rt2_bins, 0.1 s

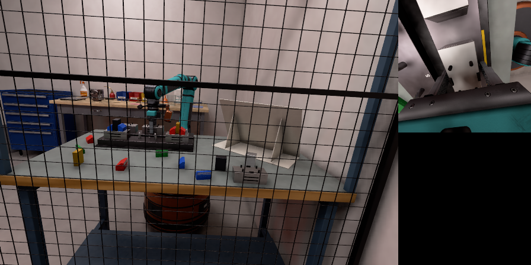R 403 -206 53, 0 0 -100, -98 20 0, 70. Base. Camera 1563 -170 346, -95 20 -25, 19 98 6

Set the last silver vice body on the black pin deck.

0 128 128 135 128 128 128 93 128 128 128
